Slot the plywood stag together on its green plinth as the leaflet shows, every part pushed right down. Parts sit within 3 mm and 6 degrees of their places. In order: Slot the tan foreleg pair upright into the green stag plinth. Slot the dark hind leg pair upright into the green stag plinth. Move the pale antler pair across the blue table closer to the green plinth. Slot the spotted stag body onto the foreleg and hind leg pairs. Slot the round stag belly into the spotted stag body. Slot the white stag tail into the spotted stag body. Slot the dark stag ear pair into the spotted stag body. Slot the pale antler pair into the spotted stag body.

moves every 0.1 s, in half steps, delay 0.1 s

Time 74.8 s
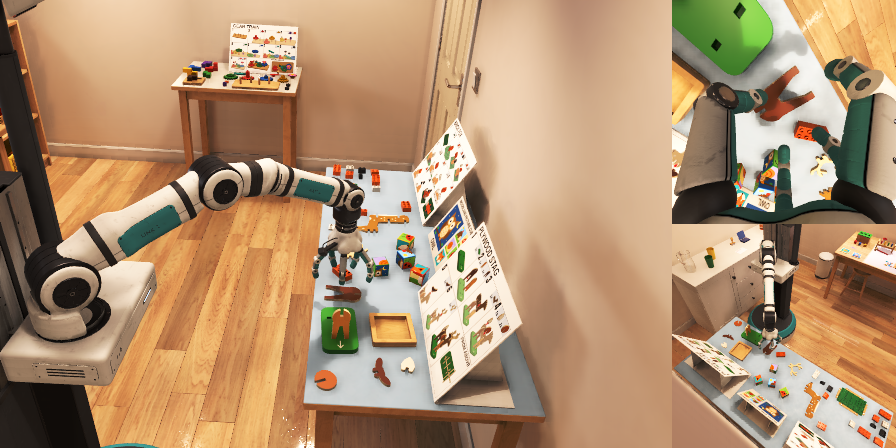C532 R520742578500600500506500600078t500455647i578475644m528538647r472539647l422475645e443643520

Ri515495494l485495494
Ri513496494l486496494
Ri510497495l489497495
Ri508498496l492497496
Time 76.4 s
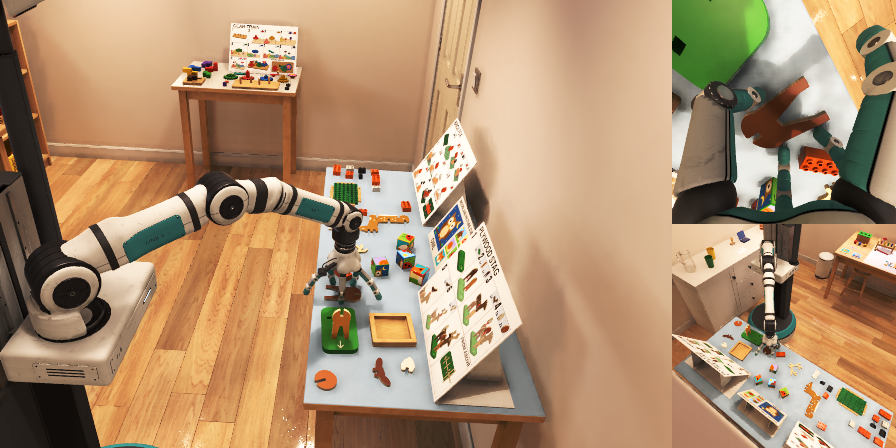C532 R520758578500600499506501600081t500453647i604466634m528540647r470541647l392465632e446653521

Ri502499499l498499499
Rt500502500i509497495m499498500r501498500l496498498
R499498499t500506500m497495500r503496500
R499500499r503496500
Rt500506500m497495500r503495500
Rt500506500m497495500r503495500
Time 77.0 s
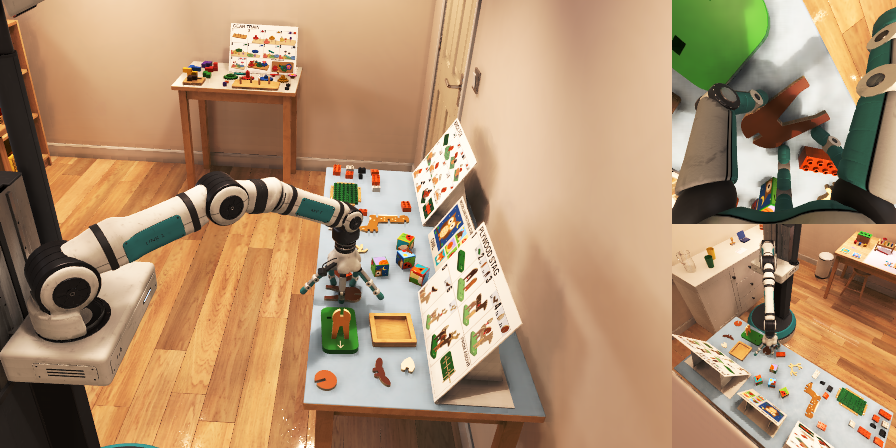C532 R520759578500600499506501600073t500458647i613463629m526536647r472538647l387463629e446653521

Rt500501500m499498500r504495500
Rt500504499i499500501m498497499r502498499
Rt500509497i495502504m496494498r503495498l502501502
Rt500513495i494502505m494491496r504493497l506502505
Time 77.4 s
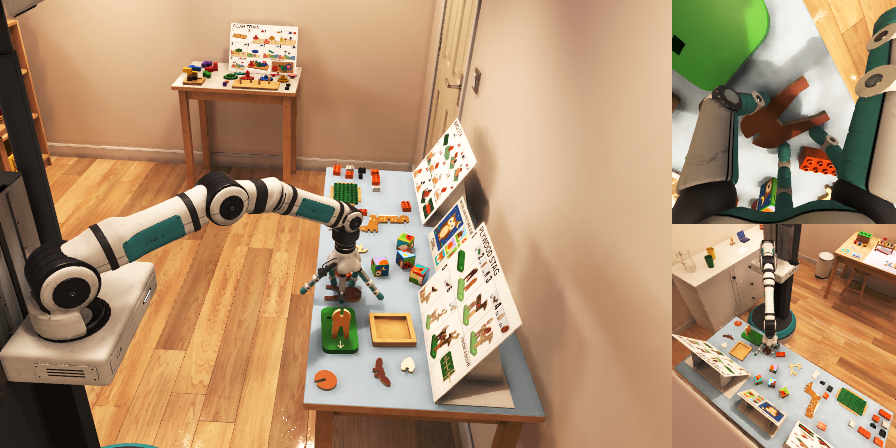C532 R520759578500600499506501600068t500459647i613463629m525535647r476535647l387463629e446653521

Ri494502505r503493498l507503506
Rt500513496i494502505m496489497r502493499l506502505
Rt500508498i494502505m500492499r499497500l506502505
Ri494502504m499496500r501498500l506502505
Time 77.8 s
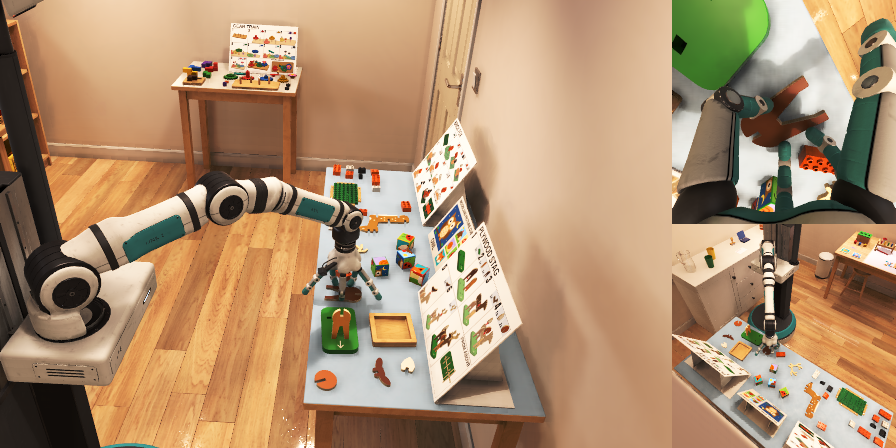C532 R520758578501600499506501600056t500467645i605466636m521531645r479531645l394466635e446653521

Rt500505499i494502504m498495499r501497499l506502504
Rt500506498i494502504m498494499r502496499l503501502
Rt500507498i493502504
R497502497i493502504l503501502
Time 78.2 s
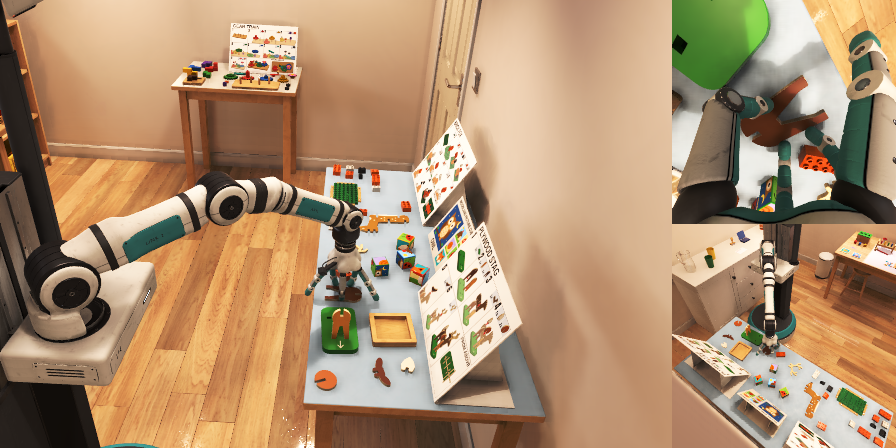C532 R520758578500600499506501600056t500467645i599468640m521531645r479531645l401468640e446653521

R497500497
R497498497i495502502m497494498l504501502
hold
R497496497l502501501
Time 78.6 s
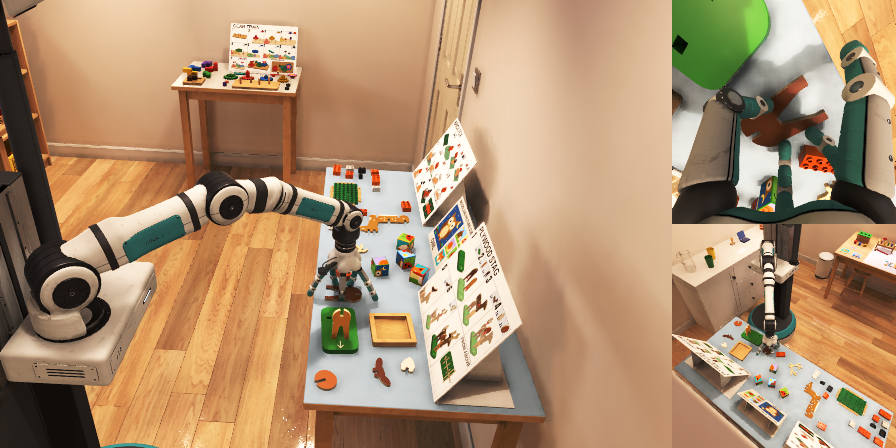C532 R520758578500600499506501600055t500467645i592470644m521531646r480530645l404469642e446653521

Ri499500501l503501502
R499492499
R499490499
R497484500
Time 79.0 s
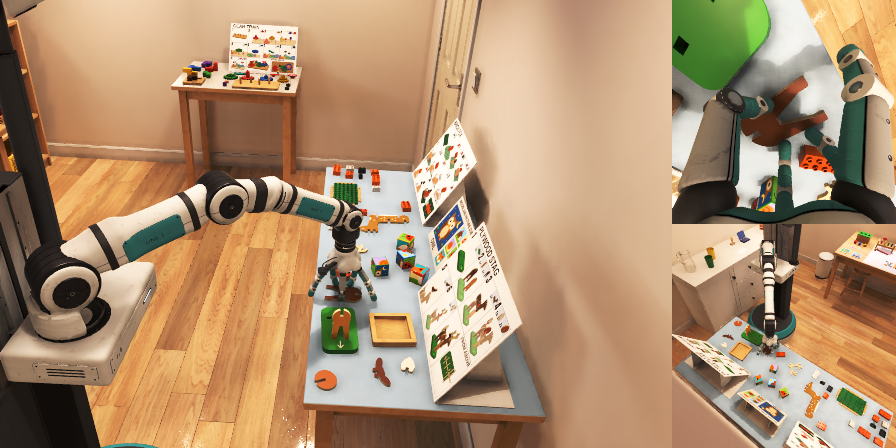C532 R520758578500600499506501600055t500467645i589471645m520532646r480530645l407470644e446652521

R496480499
R497474497
R497472497
R497480497
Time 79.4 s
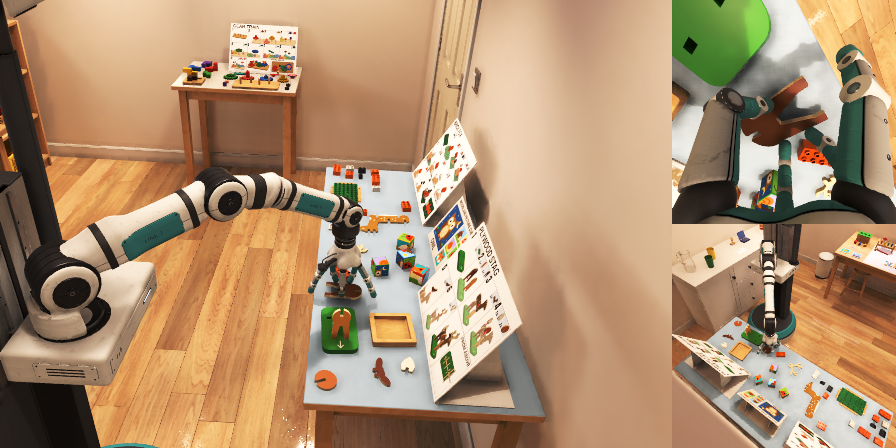C532 R520754578500600499506501600055t500467645i589471645m520532646r480530645l408470644e445650521

hold
hold
R499498499
R499494499500502500500
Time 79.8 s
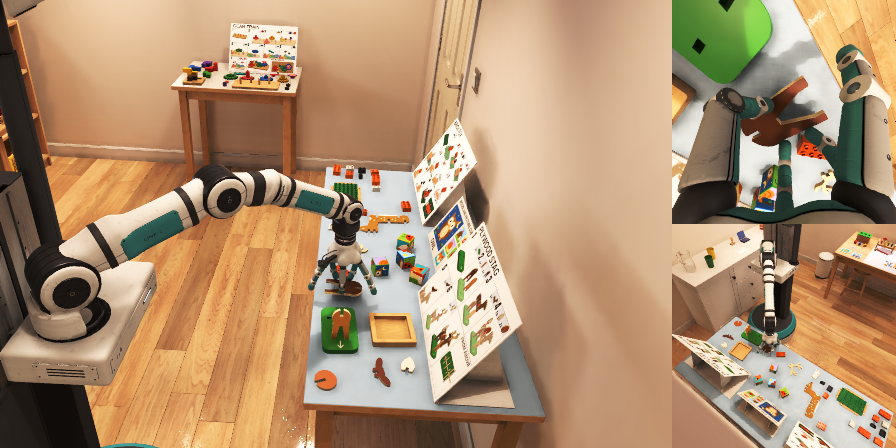C532 R520752578500600499506501600055t500467645i589471645m520532646r480530645l408470644e445648521

R496478499500510500500
R496462499500520500500
R492462500500536500500
R489474500500548500500
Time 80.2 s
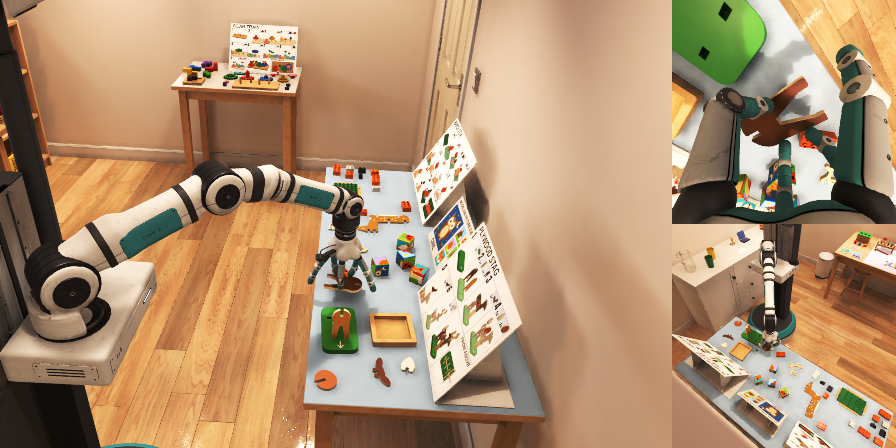C532 R520747578500600499518501598055t500467645i589471645m520532646r480530645l408470644e444646520

R489484500500554500500
R489490500500558500500
R489492500500558500500
R489494500501558499500
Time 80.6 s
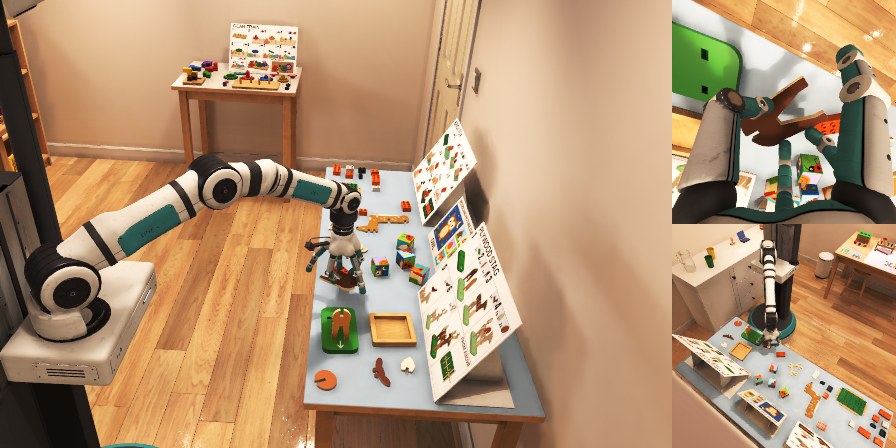C532 R518744578500600499557501582055t500467645i589471645m520532646r480530645l408470644e443642520

R487496498501558499500
R487496498500558500500
R487496498500558500500
R486498500500558500500
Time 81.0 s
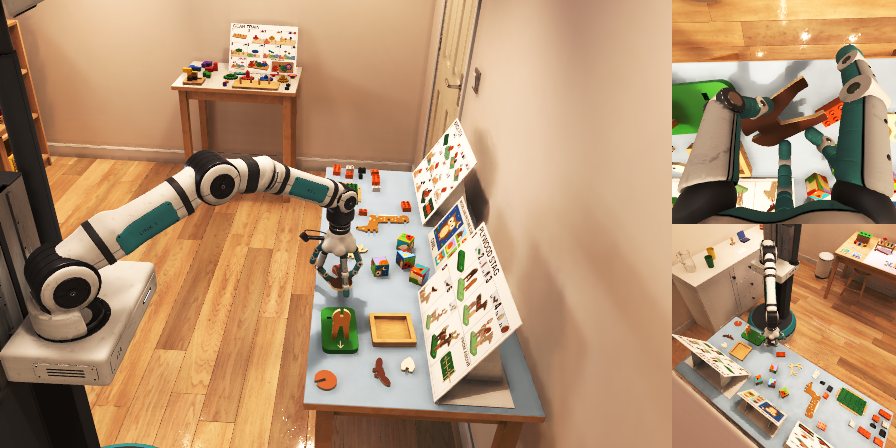C532 R516744578500600499587500550055t500467645i589471645m520532646r480530645l408470644e442640520

R486496500500558500500
R487496498500560500500
R489496497500560500500
R487496498501558499500
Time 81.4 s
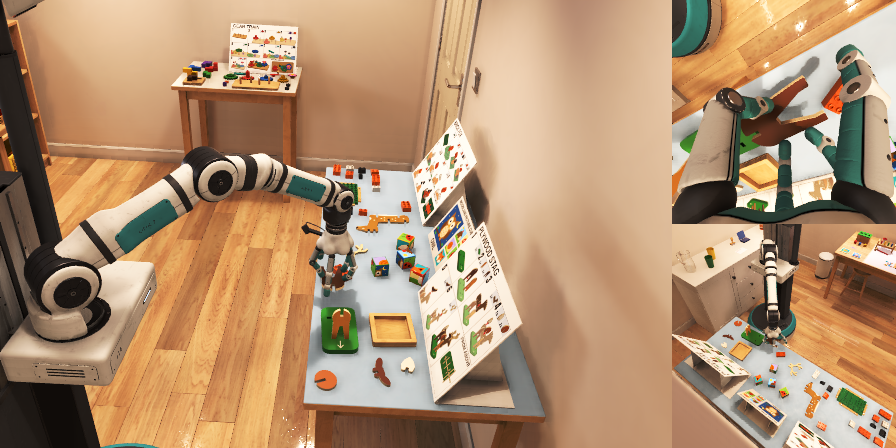C532 R513744578500600499600500506055t500467645i589471645m520532646r480530645l408470644e440638520

R487496498501558499500
R487496498500558500500
R487496498500558500500
R486496497500558500500
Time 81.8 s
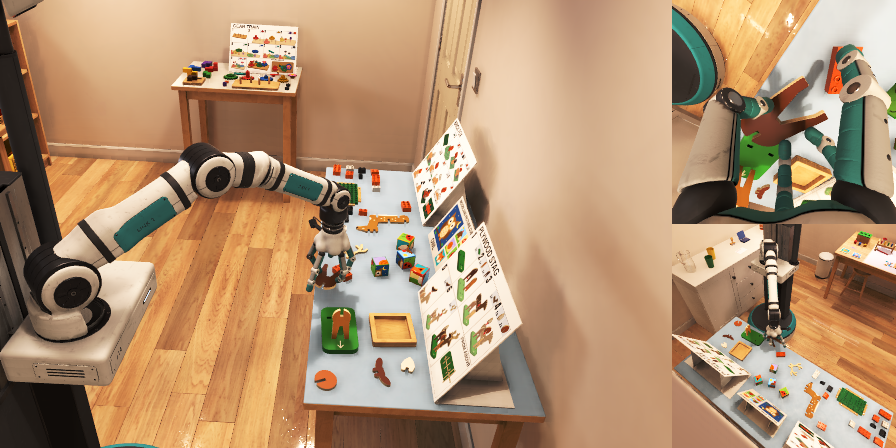C532 R511743578500600499593500463055t500467645i589471645m520532646r480530645l408470644e439636520

R487496498500558500500
R487498498500560500500
R486498497500560500500
R486500497500558500500
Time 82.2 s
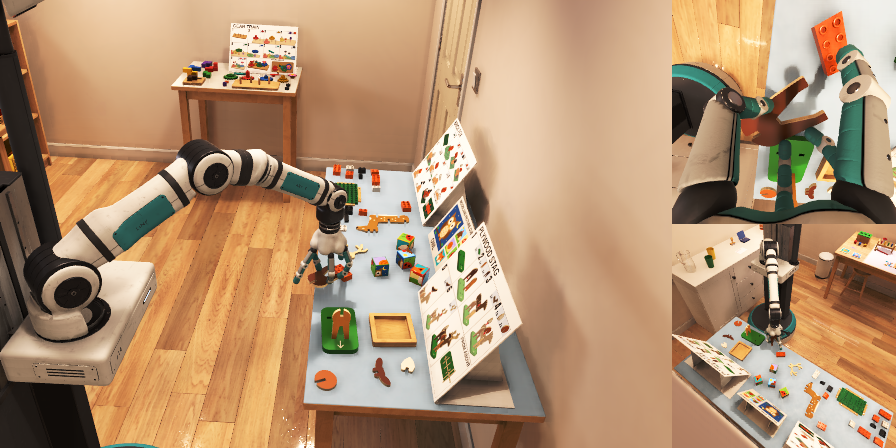C532 R508743578499600499567500426055t500467645i589471645m520532646r480530645l408470644e438634520

R484502498500558500500
R486502497501558499500
R489504497501554499500
R489510497500548500500
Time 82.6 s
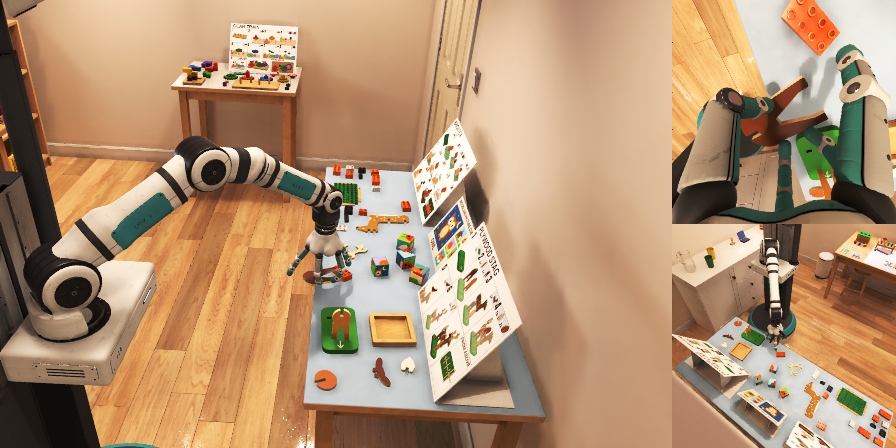C532 R505744578500600500529500404055t500467645i589471645m520532646r480530645l408470644e437632520

R490516498500538500500
R492518497500530500500
R494518497500520500500
R496516499500512500500
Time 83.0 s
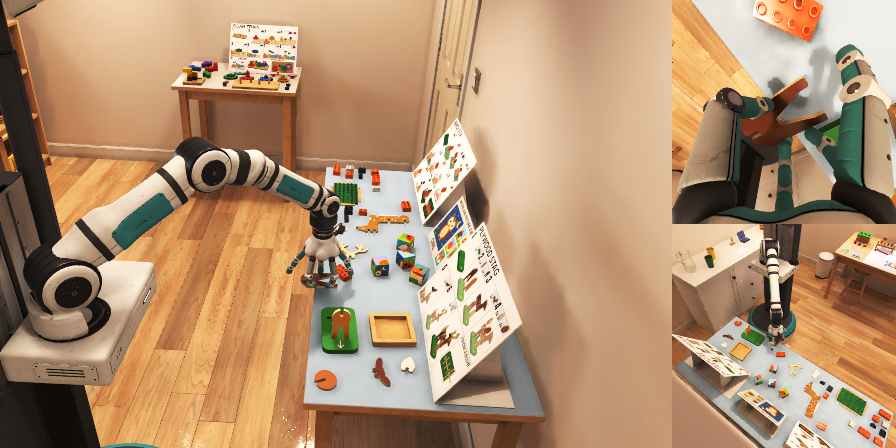C532 R504748577500600500501500400055t500467645i589471645m520532646r480530645l408470644e437633521

R496508499
hold
hold
hold
hold
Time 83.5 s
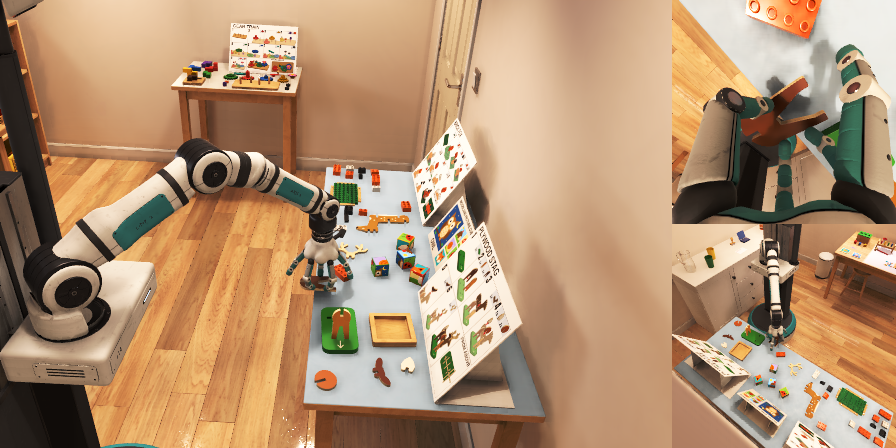C532 R503750577500600500498500400055t500467645i589471645m520532646r480530645l408470644e437634521

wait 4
R500508497
R501518499
R501522499
R501522499
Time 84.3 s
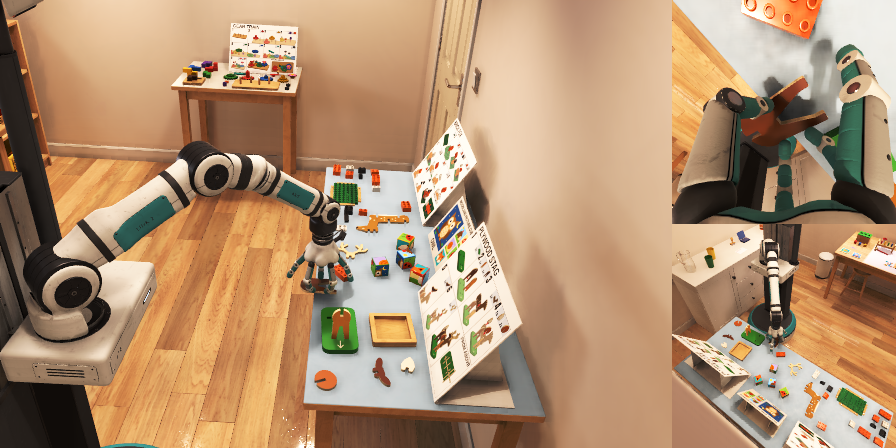C532 R504754577499600500498500400055t500467645i589471645m520532646r480530645l408470644e438636522

R501520499
R499516499
R497508497
R497504497
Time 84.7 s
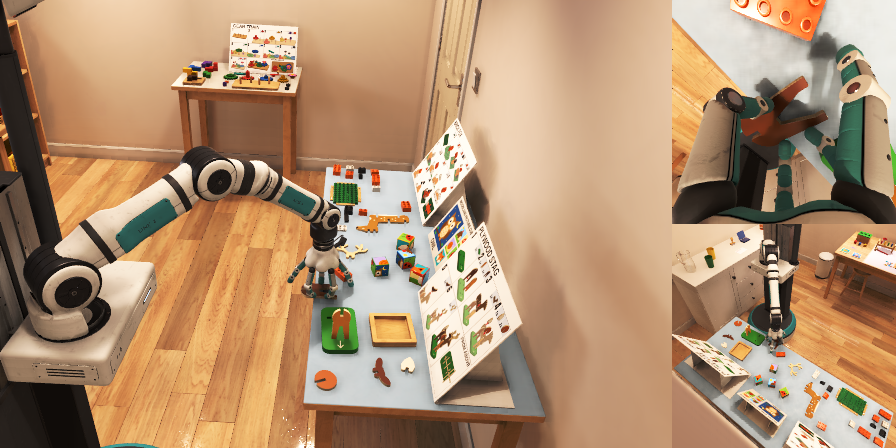C532 R504758578500600500498500400055t500467645i589471645m520532646r480530645l408470644e439639522

hold
hold
Rt500494500i504499498m502503500r498503500l498499498
Rt500495499i506498497m502502499
Rt500495499r498503499
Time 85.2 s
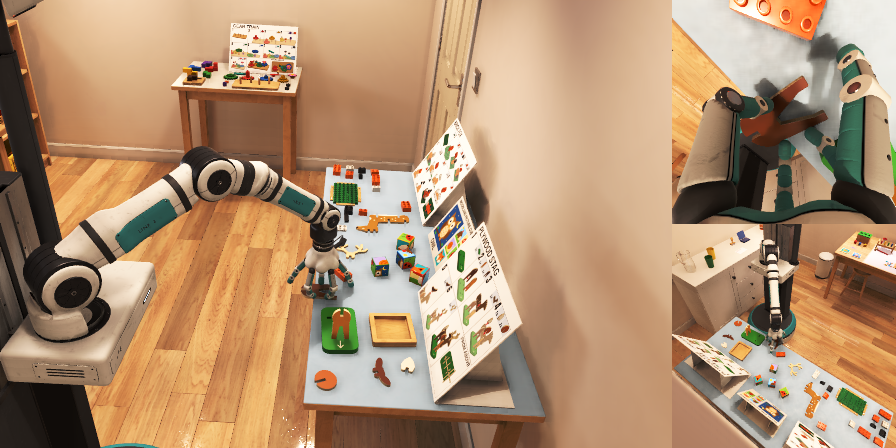C532 R504758577500600500498500400056t500466645i591470645m520532645r480530645l407470644e439639522

Rt500493500i505499497m502503500r498503500l496499497
Rt500490502i504499498m503504501r497504501l495499497
Rt500488503i504499498m503505501r497505501l495499497
Rt500494502i503499498m504504501r496504501l495498496
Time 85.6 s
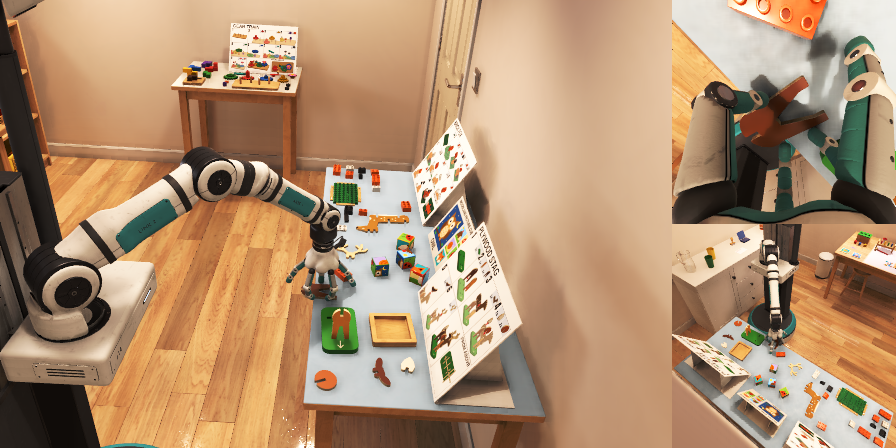C532 R504758577500600500498500400069t500456645i597469641m523536645r477535646l403468641e439639522

Rt500499501i502499498m505504501r496504501l495498497
Ri502499498m504502501r495504501l495498497
Ri503499498r496504500l495499496
Ri504499497l498499498
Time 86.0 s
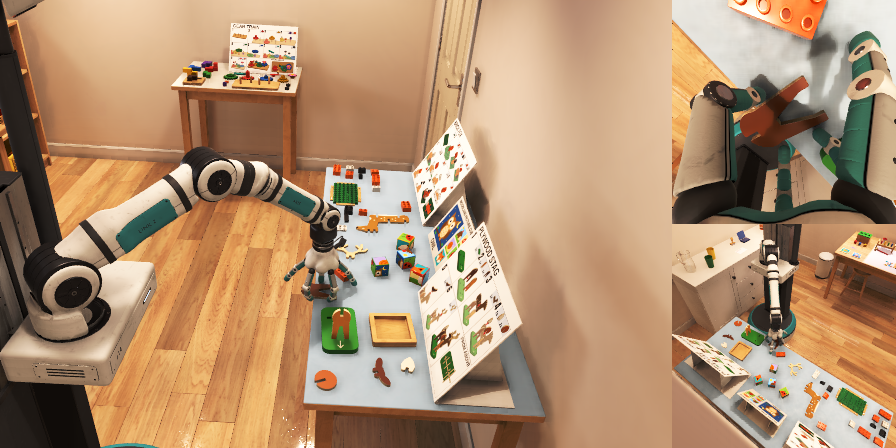C532 R504758577500600500498500400080t500453647i600467639m528540647r471540647l396466636e439639522

Rl498499498
R499492499i508497493l493498494
R499472499i509497493
R499452501501500499500i507498494
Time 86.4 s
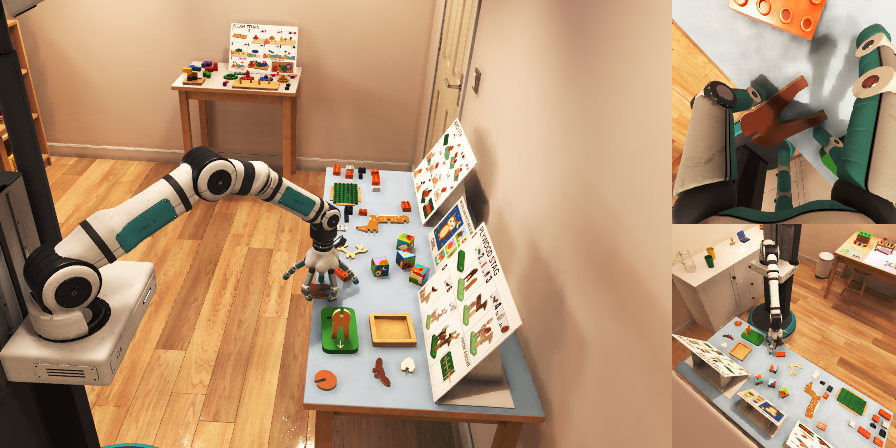C532 R504757577500600500498500400082t500453647i606466634m528540647r470541646l392465633e439639522

R500448517513508493500
R501458533526516486500
R504468538533522482500
R505474540536528479500
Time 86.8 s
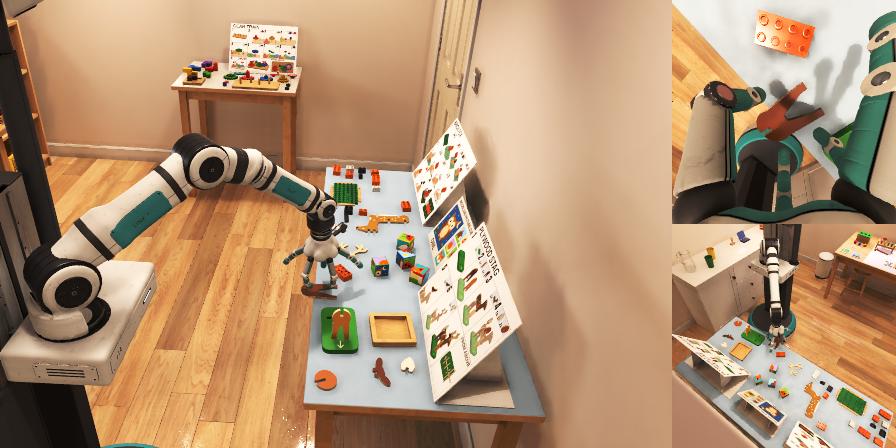C532 R505747584509598516488517402082t500453647i611464630m528540647r470542646l389464630e435628519

R509472533537530478500
R512468521537532478500
R515462510536534477500
R516460502533534477500
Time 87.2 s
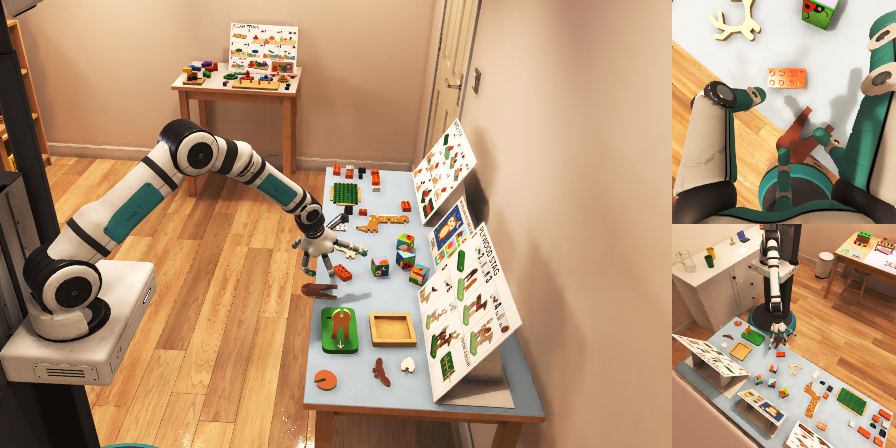C532 R508742590528589534473542414082t500453647i611464630m528540647r470542646l389464630e431621517

R514460492530530479500
R512462486524526482500
R510466482520524483500
R507472479516520488500
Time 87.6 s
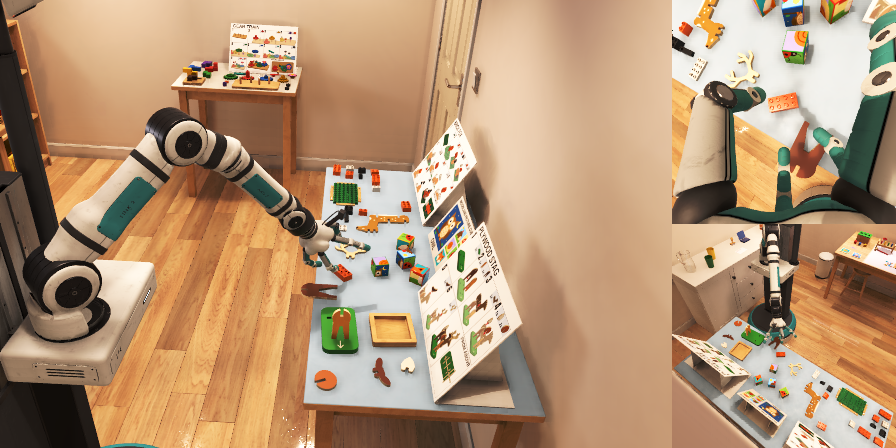C532 R512733589549575543463563432082t500453647i611464630m528540647r470542646l389464630e427614514

R503480480510514490500
R502486484507510493500
R500492492
hold
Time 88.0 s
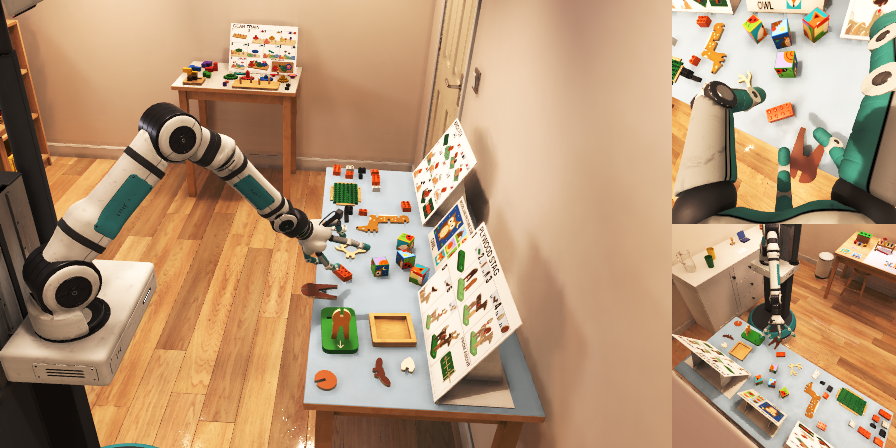C532 R514729586558569543461571441082t500453647i611464630m528540647r470542646l389464630e425611512

hold
hold
Rt500514501i490503508m496493502r505493502l508502506
Rt500510503i487504510m497494502r504495502l513504510
Rt500511502i486504510m496495502r504495502l514504510
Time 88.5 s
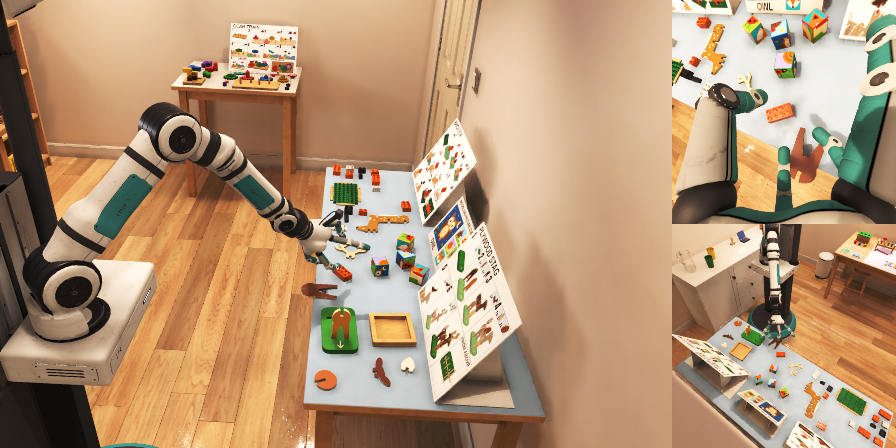C532 R514729586558569543461570441069t500462648i604466636m526536648r473538648l395466635e425611512

Rt500514500i485505509m495493501r504494502l514505509
Rt500517498i485505508m494492500r505493501l515505508
Rt500513497i485505507m494491499r506492500l515505507
Rt500507498i485505506m493491498r506491499l515505506
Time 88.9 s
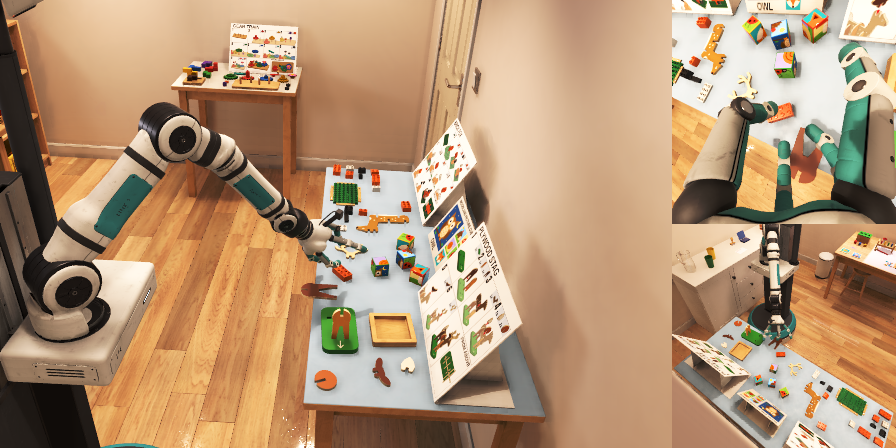C532 R514729586558569543461570441049t500477648i588471645m521529649r477532649l410471644e425611512

Ri484505505m493491498r507491498l516505505
Ri486504504m495493498r507491498l516505504
Ri489503502r505493498l513504503
Ri493502501l510503501
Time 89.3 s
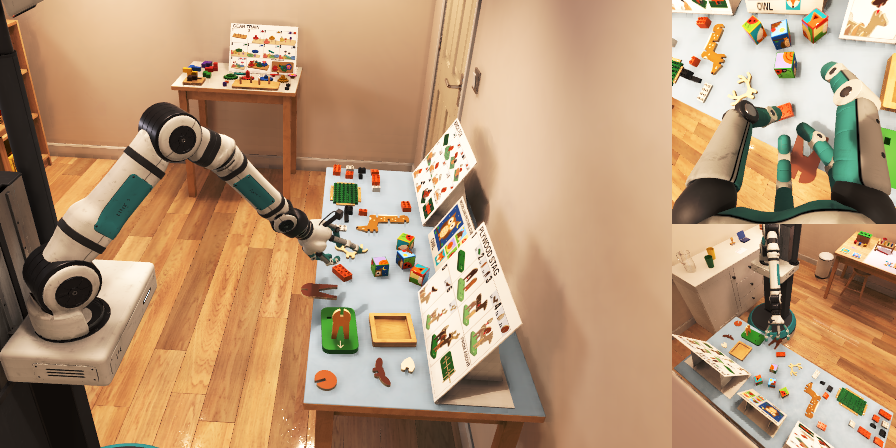C532 R514729586558569543461570441030t500482646i571477651m514520647r485522647l429477650e425611512

Ri495502500l508502500
Ri495502500l506502500
Ri496502499l506502499 B494501500
Ri496502499l505502499 B483503500
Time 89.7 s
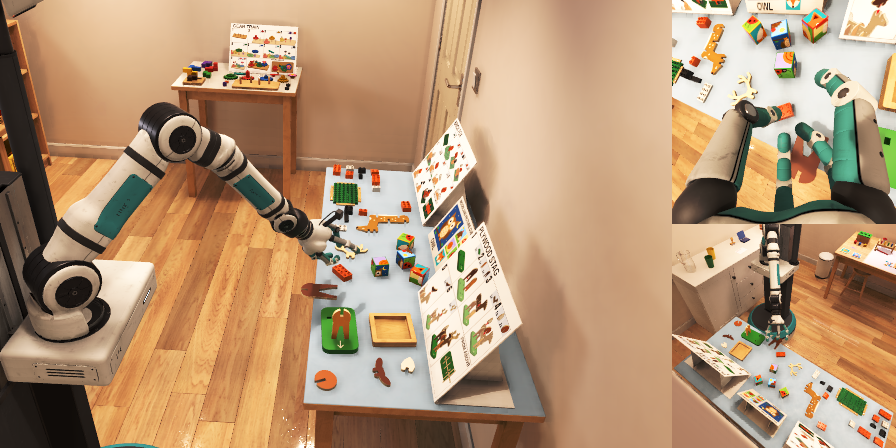C532 R514729586558569543461570441027t500482646i564479651m513519647r487519647l439480651e425611512

Ri496501499l505502499 B470505500
R493494498500500497500i495501499l505502499 B460507500
Ri495501499l505502498 B451509500
Ri495502499l505501498 B444511500
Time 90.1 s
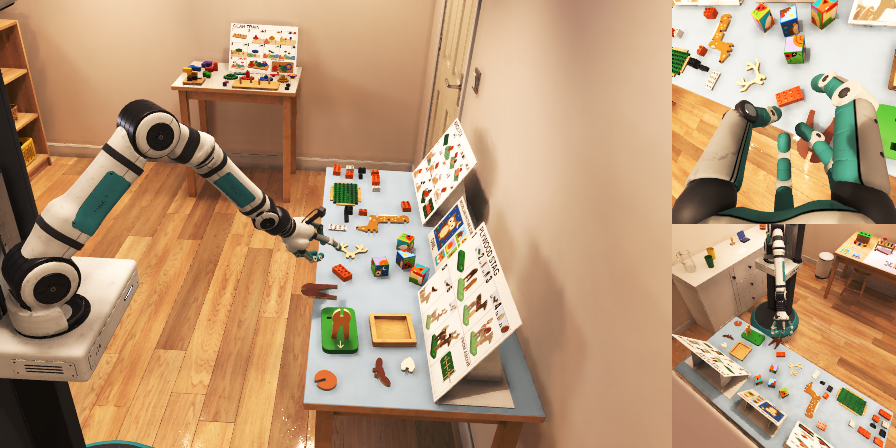C532 R499729589559568543461571441027t500482646i558481650m514519647r487519647l445482649e413611514

Ri495502499l504501498 B440511500
Ri495502498l503501499 B438511500
Ri496501498l502501499 B438511500
Ri496501498 B440511500
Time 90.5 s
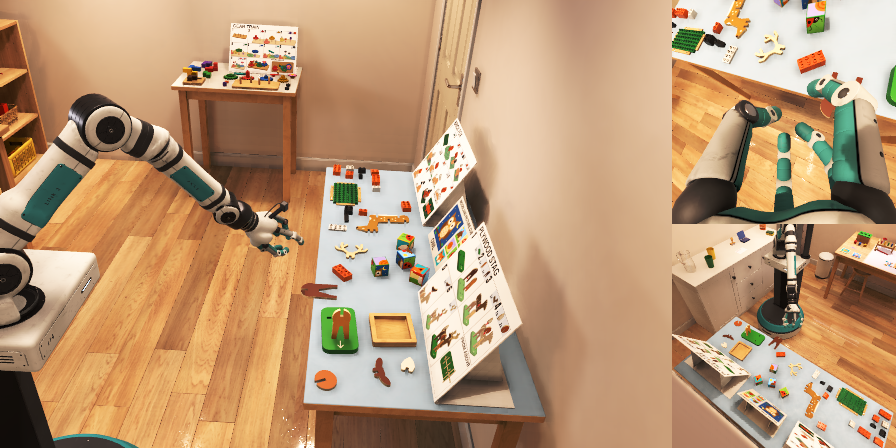C532 R473729594559568543461571441027t500482646i552483648m513519647r487519647l450484647e387611520

B446510500
B453509500
B463507500
B473505500
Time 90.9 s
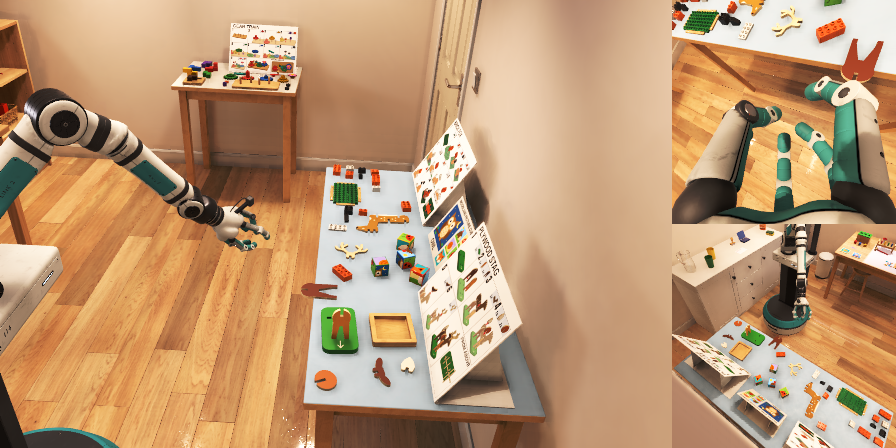C532 R450729599559568543461571441027t500482646i549484647m513519646r487519647l451484647e363611525

B485502500
hold
hold
hold
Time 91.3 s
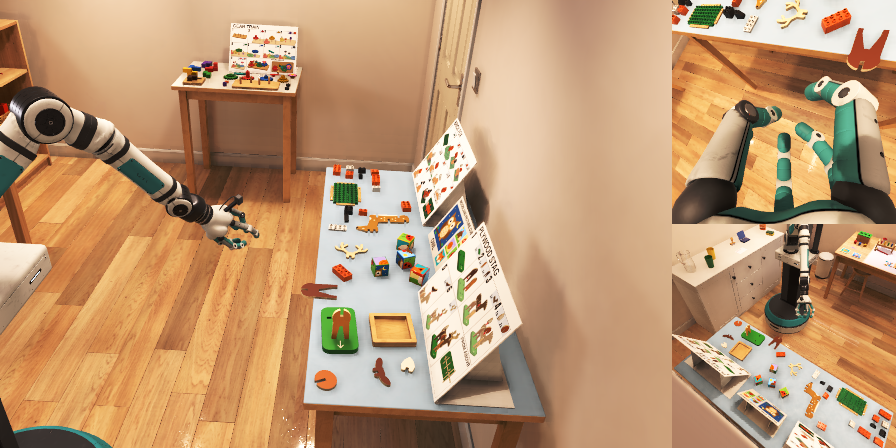C532 R445729600559568543461571441027t500482646i549484647m513519646r487519647l451484647e356611526

hold
hold
hold
hold
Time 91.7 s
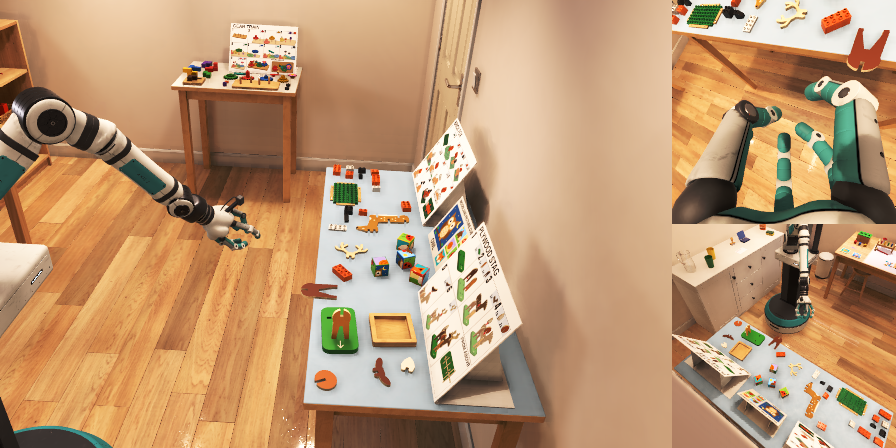C532 R445729600559568543461571441027t500482646i549484647m513519646r487519647l451484647e356611526

R517506503506508494500
R537516509512516489500
R555528511517522483500
R569532508522528476500
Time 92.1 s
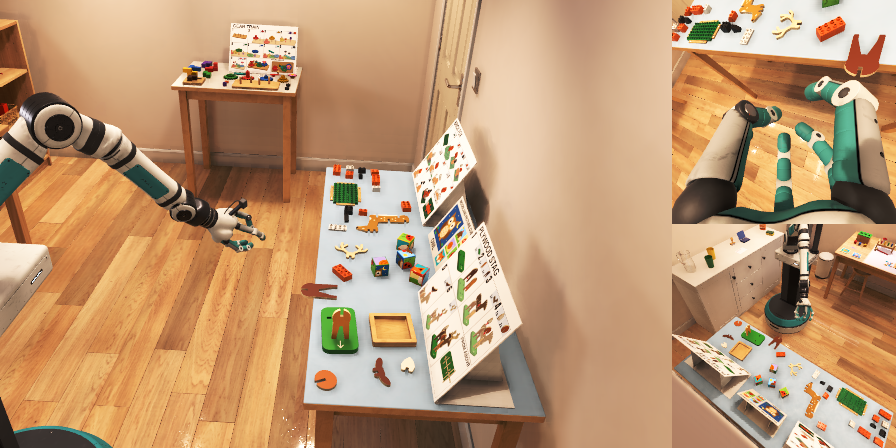C532 R451731601566563542461576448027t500482646i549484647m514519646r487519647l451484647e358615528

R574538498525532474500
R570540489525534471500
R563544476523536469500
R554546467522538468500
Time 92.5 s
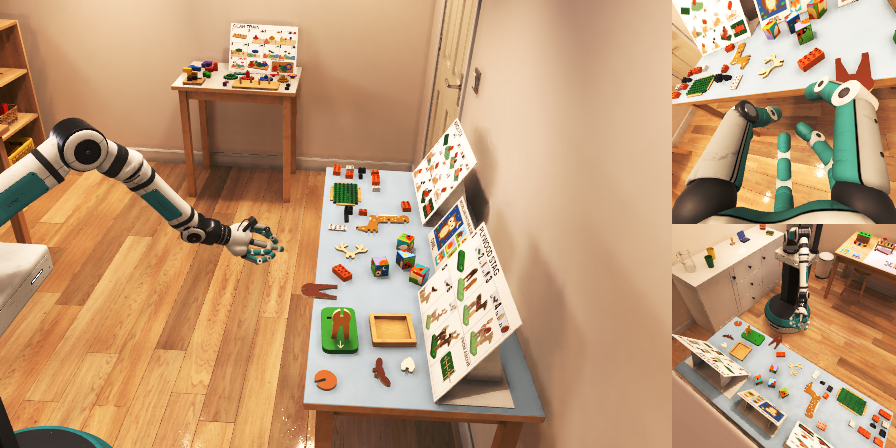C532 R468740601585541533467590472027t500482646i549484647m514519646r487519647l451484647e366631536

R546548456520538466500
R536550445518536466500
R524548441516532468500
R515544444513528471500
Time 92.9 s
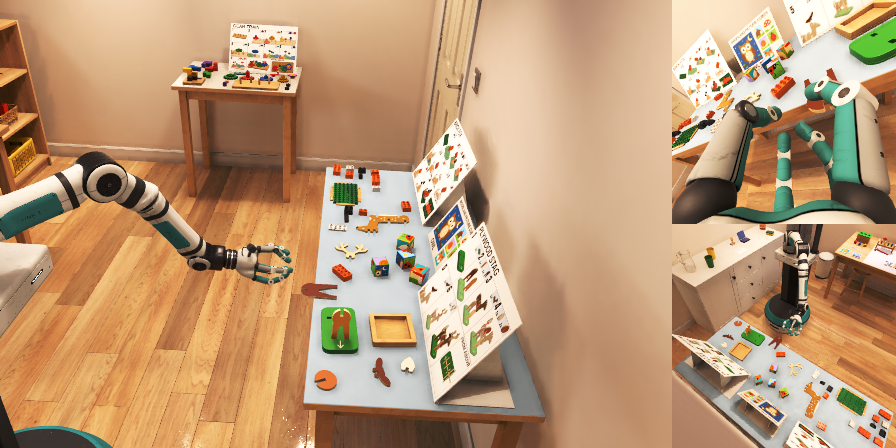C532 R478750591598516512484598492027t500482646i549484647m514519646r487519647l451484647e372654542

R511538451509522478500
R509530461506516483500
R509520475503510489500
R509512486
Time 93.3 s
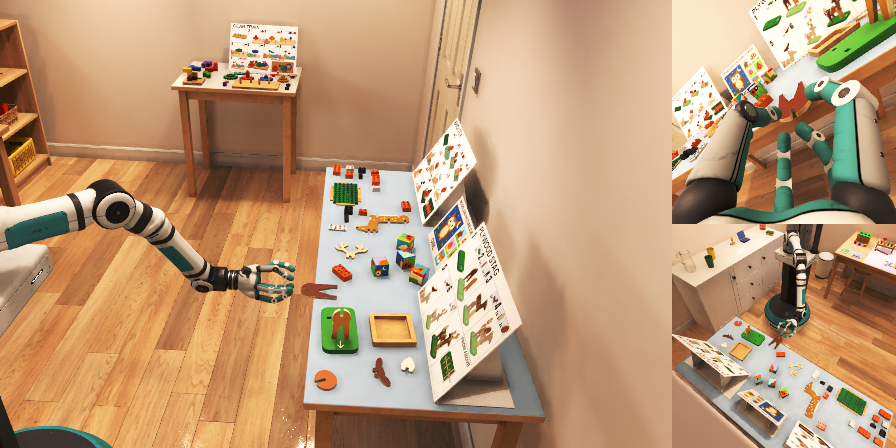C532 R481758581600501498499600500027t500482646i549484647m514519646r487519647l451484647e374672542

R506504494501502499500
R500498497501500499500
hold
R499496499
